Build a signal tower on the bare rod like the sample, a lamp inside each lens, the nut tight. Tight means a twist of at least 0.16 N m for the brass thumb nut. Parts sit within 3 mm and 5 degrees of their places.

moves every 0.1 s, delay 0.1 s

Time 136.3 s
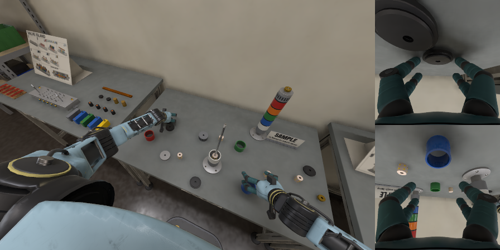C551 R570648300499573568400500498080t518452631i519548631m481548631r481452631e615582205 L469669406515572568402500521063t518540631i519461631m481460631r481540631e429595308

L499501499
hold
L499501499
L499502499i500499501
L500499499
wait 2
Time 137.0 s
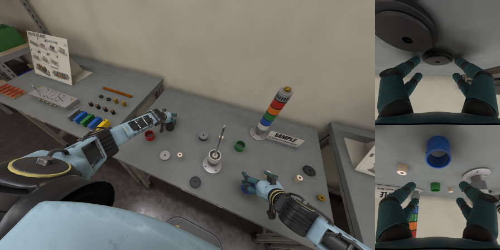C551 R570648300499573568400500498080t518452631i519548631m481548631r481452631e615582206 L468669407515572568402500521063t518540631i519460631m481460631r481540631e429595308

hold
L499500499
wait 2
L499500499500500499500
hold
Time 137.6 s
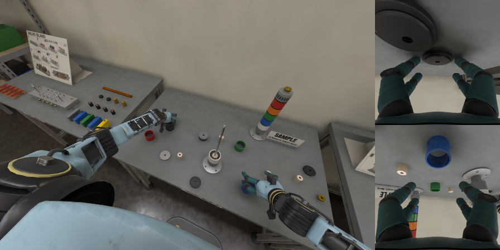C551 R570648300499573568400500498080t518452631i519548631m481548631r481452631e615582205 L468669406515572568402500521064t518540631i519460631m481460631r481540631e429595308

L499501499500500499500
L500501499500500499500
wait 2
Lt501496501i500503500m500503500r500497500
Lt501495501i500504500m500504500r500495500
Lt501495500
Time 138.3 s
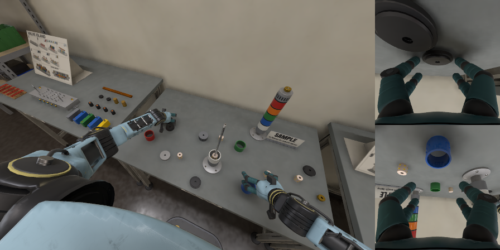C551 R570648300499573568400500498080t518452631i519548631m481548631r481452631e615582206 L468669407516572568402501521062t518539631i519461632m481461632r481539631e429595308

Li500505500m500505500r500495500
Lt501495500i500505500m500505500r500495500
Lt500495500m500505500r500495500
Li500505500m500505500r500495500
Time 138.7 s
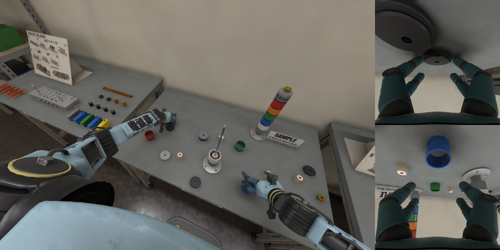C551 R570648300499573568400500498080t518452631i519548631m481548631r481452631e615582206 L468669407515572568402501521055t518537631i519465632m481466632r481533631e429595308

L500501499t500495500i500505500m500505500r500495500
Lt501495500i500505500m500506500r500495500
Lt501500500i500501500m500506500r500494500
Lm500506500r500494500
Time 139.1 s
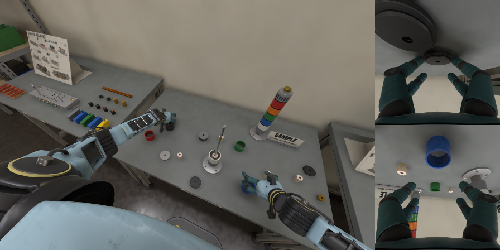C551 R570648300499573568400500498080t518452631i519548631m481548631r481452631e615582206 L468669407516572568402501521051t518534631i519467632m481471632r481529631e428595308

Lm500506500r500494500
Lm500506500r500494500
Lm500506500r500494500
Lm500506500r500494500
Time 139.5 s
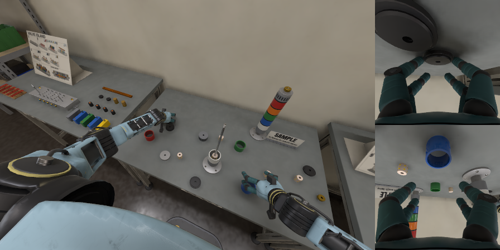C551 R570648300499573568400500498080t518452631i519548631m481548631r481452631e615582206 L468669407516572568402501521051t518535631i519467632m481479632r481521631e428595308

Lm500506500r500494500
Lm500506500r500494500
Lm500506500r500494500
Lm500506500r500494500
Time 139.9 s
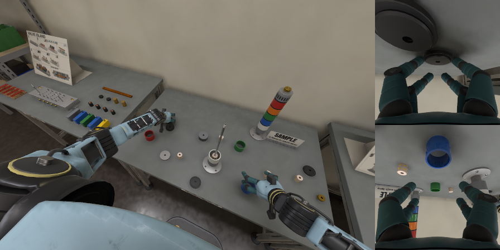C551 R570648300499573568400500498080t518452631i519548631m481548631r481452631e615582206 L468669407516572568402501521051t518534631i519467632m481486632r481514631e428595308

Lm500506500r500494500
Lm500506499r500494499
Lt500499500i500502499m500503499r500498499
Lt500494499i500510498m500508496r500492496
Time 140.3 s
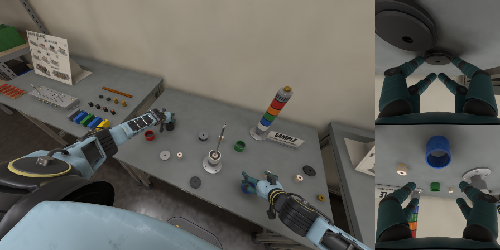C551 R570648300499573568400500498080t518452631i519548631m481548631r481452631e615582206 L468669407516572568402501521051t518534631i519467632m481492631r481508631e428595308

Lt501488498i500518496m500514492r500486492
Lt501485497i500522494m500517490r500483490
Li500520495r500484491
Li500521495m500517491r500484491
Lr500484492
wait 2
L500499499
L500497499
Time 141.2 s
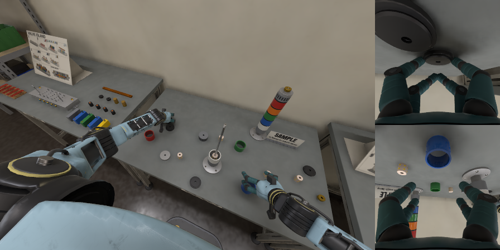C551 R570648300499573568400500498080t518452631i519548631m481548631r481452631e615582205 L468669407516572568402501521048t518533630i519469631m481495630r481505630e428595308

L500495499
L500494500
L500494500t500490499i500514497m500511495r500489495
Lt500494500i500509499m500506498r500494498
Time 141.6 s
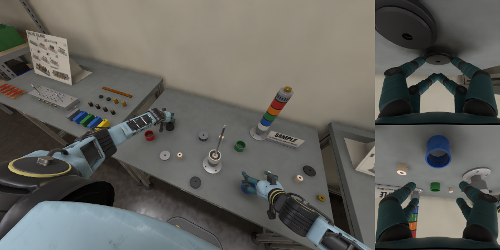C552 R570652298498573568400500497080t518452631i519548631m481548631r481452631e616586204 L466672403515572568402502520048t519533631i519469631m481495630r481506630e427599304

hold
Lm500507497r500493497
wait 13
Li501510498
Li501510498
Li501510498
Li501510499
Li502510499
Li502510499
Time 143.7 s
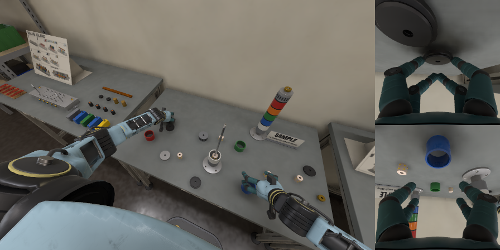C551 R570648300499573568400500498080t518452631i519548631m481548631r481452631e615582205 L468667407516572568402502521049t519533631i519468631m481494630r481506630e427595308

Li502510498
Li502510498
Li502510498
Li502510498
Li502510498
Li502510498
Li502510498
Li502510498
Li502510498
Li502510499
Li502510499
Li502510499
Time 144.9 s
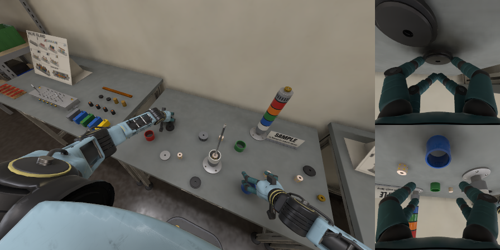C551 R570648300499573568400500498080t518452631i519548631m481548631r481452631e615582205 L468667407516572568402502521049t519533631i519468631m481494630r481506630e427595308

Li503510498
Li503510498
Li503510498
Li503510498
Li503510498
Li503510498
Li503510498
Li503510498
Li503510498
Li503510498
Li503510499
Li503510499
Li503510499
Li503510498
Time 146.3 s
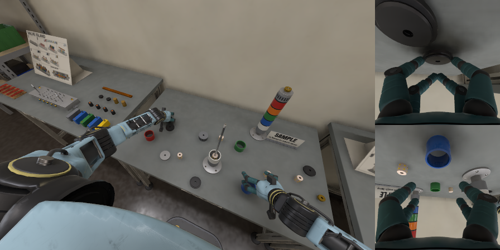C551 R570648300499573568400500498080t518452631i519548631m481548631r481452631e615582205 L468667407516572568402502521049t519533631i519468631m481494630r481506630e427595308

Li504510498
Li504510498
Li504510498
Li504510498
Li504510498
Li504510498
Li504510498
Li504510498
Li504510498
Li504510498
Li504510499
Li504510499
Li504510499
Li504510498
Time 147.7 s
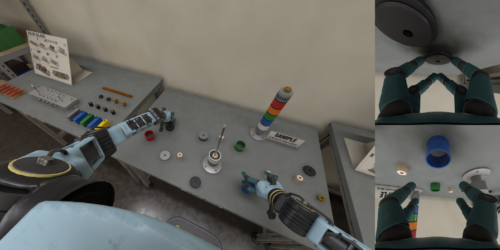C551 R570648300499573568400500498080t518452631i519548631m481548631r481452631e615582205 L468667407516572568402502521049t519533631i519468631m481494630r481506630e427595308

Li504510498
Li504510498
Li504510498
L500498498i504510498
L500496498i504510498
L500492496500501500500i504510498
L501488494500502500500i504510498
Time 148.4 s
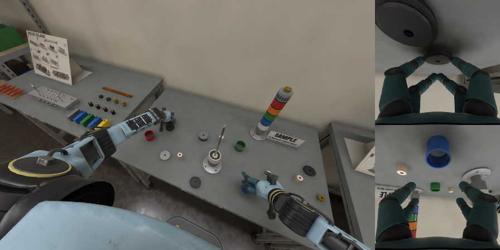C552 R570652298498573568400500497080t518452631i519548631m481548631r481452631e616586204 L466671403515572568402502520048t519533631i519468631m481494630r481506630e426599304

L502488489500504500500i504510498
L503491483500505500500i504510498
L504495478500506500500i504510498
L506497477500507500500t499492499i504512498m500509496r500491496
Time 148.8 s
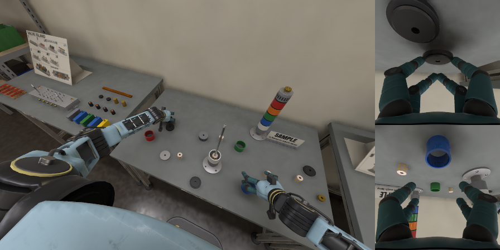C552 R570652298498573568400500497080t518452631i519548631m481548631r481452631e616586204 L467668399518572567403501524048t519533631i519468631m481494630r481506630e420598302

L506499476500507500500t499491498i504514497m500511495r500489495
L506499476501507500500t500489498i504516497m500513494r500487494
L506500476501506500500t500488498i504518496m500515493r500486493
L505502479500505500500t500488497i504521495m500516491r500484491
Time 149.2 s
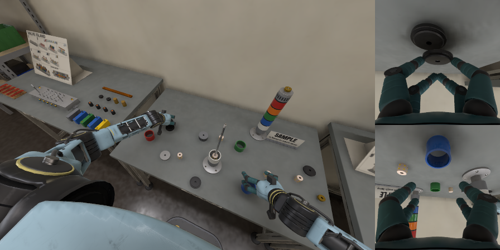C551 R570648300499573568400500498080t518452631i519548631m481548631r481452631e615582205 L471663395523571566406501533047t518532631i519468631m481494630r481506630e415593302

L504504483t500489498i504519496m500514493r500486493
L502505490500502500500t501491498i500515495m500520490r500480490
L501506494t501491499m500521490r500479490
Lt501491498i500511496
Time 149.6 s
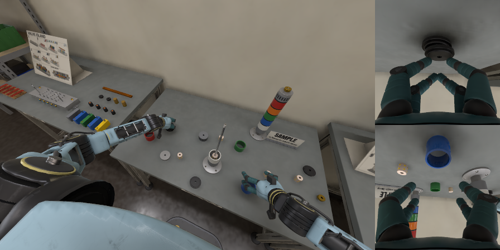C551 R570648300499573568400500498080t518452631i519548631m481548631r481452631e615582206 L473663390526571565407501536026t518524629i519482629m481495631r481505630e413593301

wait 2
L500507498t501494499i500507498m500517491r500483491
L500508498t501497500i500503500m500514494r500486494
L500509498t501498500i500501500m500512495r500488495
L499510498t501499500i500499501m500510496r500490496
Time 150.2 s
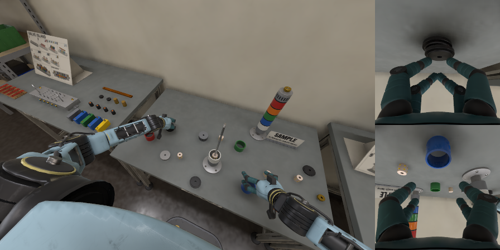C551 R570648300499573568400500498080t518452631i519548631m481548631r481452631e615582206 L473663391526571566407500536026t518524630i519482629m481495632r481505632e413594301

L499509499t501499500i500499501m500509496r500491496
L499510499t501500500i500498501m500508496r500492496
L499511499i500497501r500492497
L499512499t501501501i500496501m500507497r500493497
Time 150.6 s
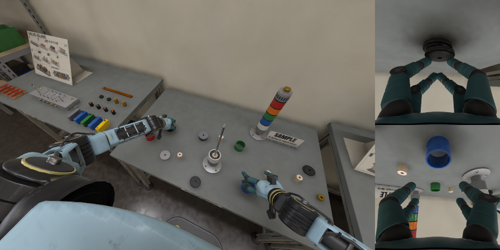C550 R570648300499573568400500498080t518452631i519548631m481548631r481452631e615582206 L473664391526571566407500536027t518525630i519481629m481494632r481506632e414594301

L499513499
L499514499
L499515499
L500516499i500495502r500494497
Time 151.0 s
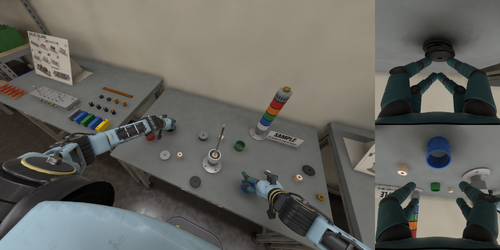C551 R571648300499573568400500499080t518452631i519548631m481548631r481452631e615582206 L475664391526571566407500537027t518525630i519482628m481494632r481506632e415594302

hold
Lm500506497
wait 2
L499513499r500494498
L499509499
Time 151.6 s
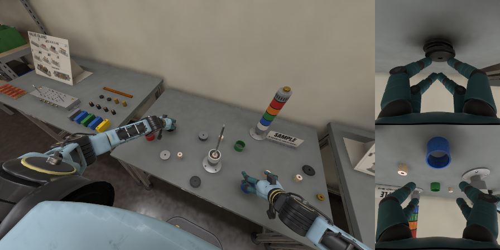C550 R571648300499573568400500499080t518452631i519548631m481548631r481452631e615582206 L475664391526571566407500537027t517526630i519482628m481494632r481506632e415594303

L499506499
L500503499
L500500499
L500497500
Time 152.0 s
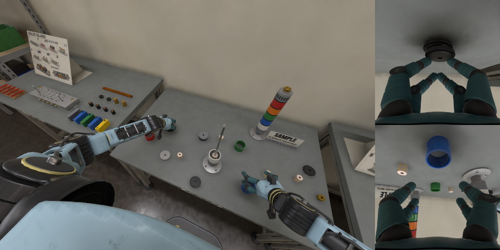C551 R570648300499573568400500498080t518452631i519548631m481548631r481452631e615582206 L473664390526571565407500536030t518526630i519480629m481494632r481506632e413594301

hold
hold
Lt500499500i500501500
Li500501500
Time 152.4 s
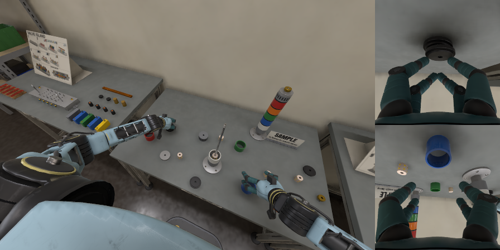C551 R570648300499573568400500498080t518452631i519548631m481548631r481452631e615582205 L473663390526571565407501536032t519526631i519477630m481494632r481506632e413593300

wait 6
Lt500501500i500499500m500503498r500497498
Lt500507501i500492501m500489501r500511501
Lt500514500i500484501m500472500r500529500
Lt500515500i500482500m500466499r500534499
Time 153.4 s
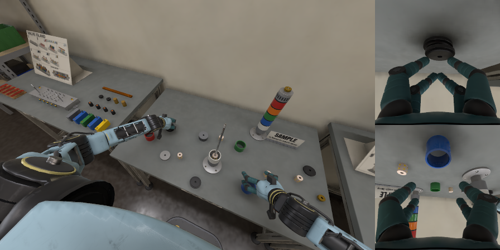C551 R570648300499573568400500498080t518452631i519548631m481548631r481452631e615582205 L473663390526571565407501536035t519527631i519476631m481492632r481508632e413593301

Lr500526498
hold
hold
Li500498500
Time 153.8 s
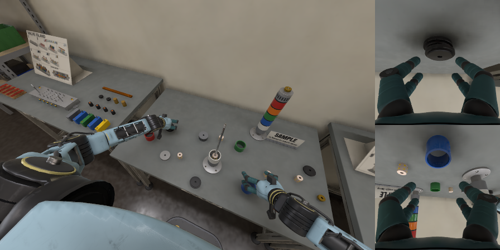C551 R570648300499573568400500498080t518452631i519548631m481548631r481452631e615582205 L473663390526571565407501536066t519541631i519460631m481460631r481540631e413593300

Lm500499500
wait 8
L498500499
L497501499
L496503499
L497504500
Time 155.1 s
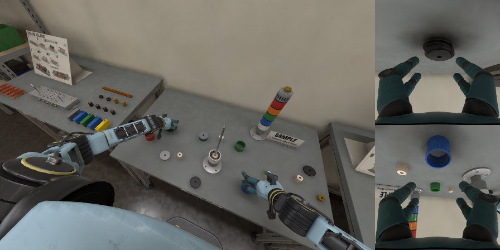C551 R570648300499573568400500498080t518452631i519548631m481548631r481452631e615582205 L473664390526571565407501536067t519542631i519458631m481458631r481542631e413593300

L498506500
L500506500
L500505499
L500503499
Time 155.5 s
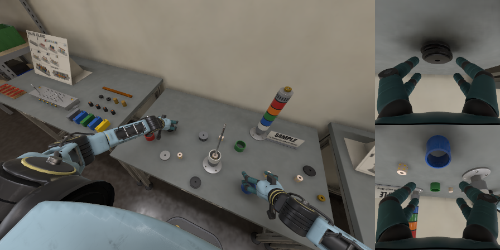C551 R570648300499573568400500498080t518452631i519548631m481548631r481452631e615582205 L472666390526571565407501536068t519542631i519458631m481458631r481542631e414594300

R500499499
hold
L499500499
hold
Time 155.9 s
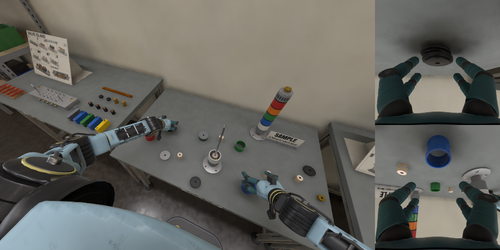C551 R570648300499573568400500498080t518452631i519548631m481548631r481452631e615582205 L472666390526571565407501536068t519542631i519458631m481458631r481542631e414594300

hold
hold
L500499499
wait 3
Lt500499500i500502500m500501500r500499500
Lt500495500i500506500m500505500r500495500
hold
Lt500495500i500505500m500505500r500495500
Lt500495500i500505500m500505500r500495500
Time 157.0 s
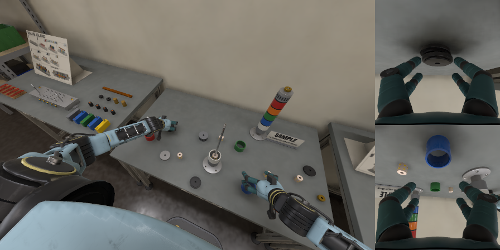C551 R570648300499573568400500498080t518452631i519548631m481548631r481452631e615582205 L472666390526571565407501536058t519537631i519463631m481462631r481537631e414594300

Lt500495500i500505500m500505500r500495500
Lt500495500i500505500m500505500r500495500
Lt500498500i500501500m500505500r500495500
Lt500501500m500505500r500495500
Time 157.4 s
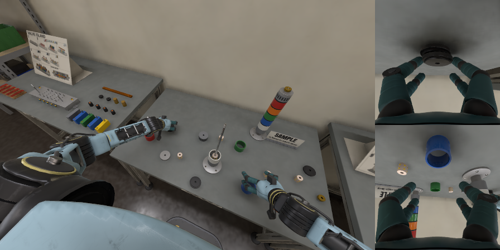C551 R570648300499573568400500498080t518452631i519548631m481548631r481452631e615582205 L472666390526571565407501536051t519533631i519466631m481467631r481533631e414594300

Lt500501500m500505500r500495500
Lm500505500r500495500
Lm500505500r500495500
Lm500505500r500495500
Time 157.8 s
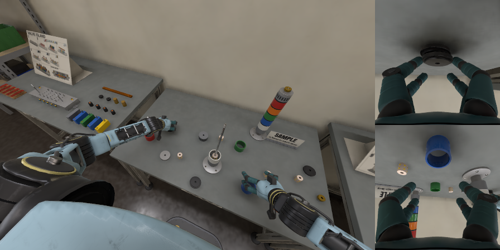C551 R570648300499573568400500498080t518452631i519548631m481548631r481452631e615582205 L472666390526571565407501536052t519534631i519466631m481473631r481527631e414594300

Lm500505500r500495500
Lm500505500r500495500
Lm500505500r500495500
Lm500505500r500495500
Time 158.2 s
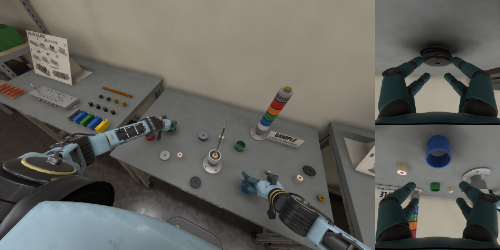C551 R570648300499573568400500498080t518452631i519548631m481548631r481452631e615582205 L472666390526571565407501536052t519534631i519466631m481479631r481521631e414594300

Lm500505500r500495500
Lm500505500r500495500
Lm500505500r500495500
Lm500505500r500495500
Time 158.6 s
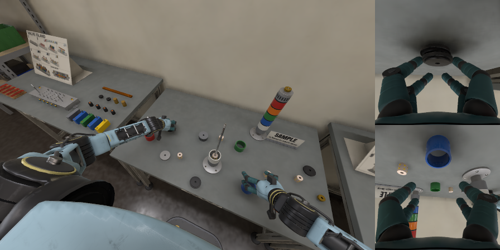C551 R570648300499573568400500498080t518452631i519548631m481548631r481452631e615582205 L472666390526571565407501536052t519534631i519466631m481484631r481516631e414594300

Lm500505500r500495500
Lm500505500r500495500
Lm500505500r500495500
Lm500505500r500495500
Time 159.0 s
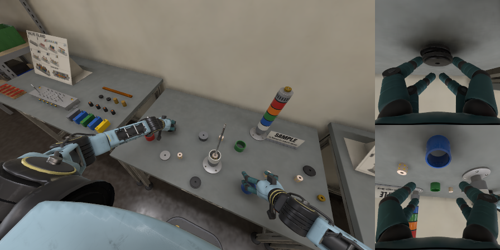C551 R570648300499573568400500498080t518452631i519548631m481548631r481452631e615582205 L472666390526571565407501536052t519534631i519466631m481490631r481509631e414594300

Lm500505500r500495500
Lt500498500i500502500m500501499r500499499
Lt500493499i500510499m500508496r500492496
Lt500488498i500518497m500515492r500485492
Lt500486497i500521495m500517490r500483490
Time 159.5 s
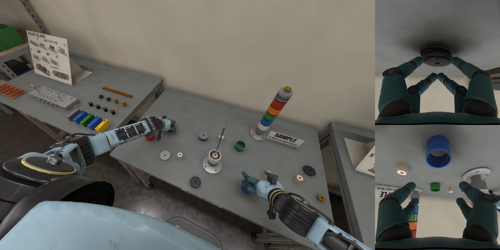C551 R570648300499573568400500498080t518452631i519548631m481548631r481452631e615582205 L472666390526571565407501536050t519533631i519467631m481493631r481506631e414594300

hold
Lt500486497i500522495m500518491r500482491
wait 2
L500498499
L500496499
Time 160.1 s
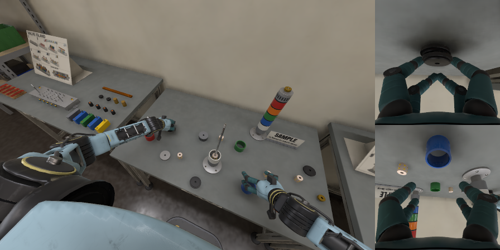C551 R570648300499573568400500498080t518452631i519548631m481548631r481452631e615582205 L472666390526571565407501536048t519531631i519468631m481494630r481505630e414594300

L500495499
L499495499
hold
hold
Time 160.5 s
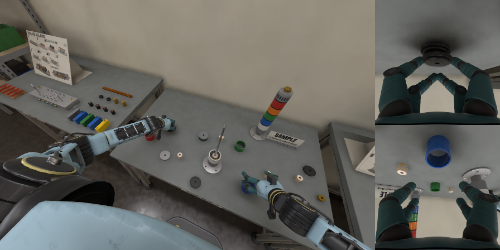C551 R570648300499573568400500498080t518452631i519548631m481548631r481452631e615582205 L472665390526571565407501536048t519531631i519468631m481494630r481505630e413594300

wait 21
L500498499
L500495499
L501492498
L505487493500502500500
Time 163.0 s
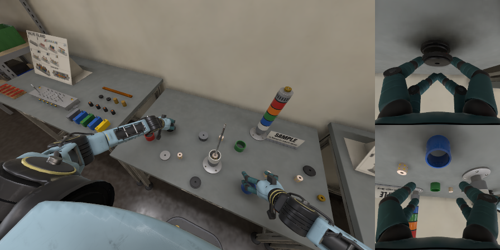C551 R570648300499573568400500498080t518452631i519548631m481548631r481452631e615582205 L472664390526571565407501536048t519531631i519468631m481494630r481505630e413593300

L511485486500505500500
L518487479500509500500
L524492473500512500500
L527495470500513500500
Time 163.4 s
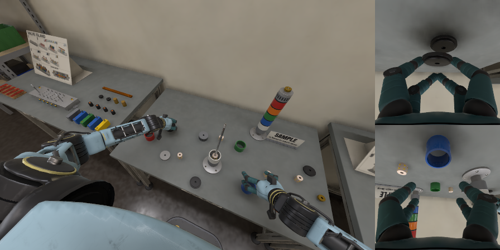C551 R570648300499573568400500498080t518452631i519548631m481548631r481452631e615582205 L477660384531571563410501544048t519531631i519468631m481494630r481505630e410591300

L529497468500514500500
L530497468500514499500
L530497469500514499500
L527497472500513499500
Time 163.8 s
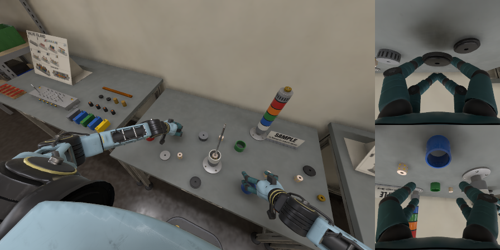C551 R570648300499573568400500498080t518452631i519548631m481548631r481452631e615582205 L486659375539571558417501555048t519531631i519468631m481494630r481505630e409591299

L524498475499512500500
L518498481499510500500
L513498486500507500500
L507498492
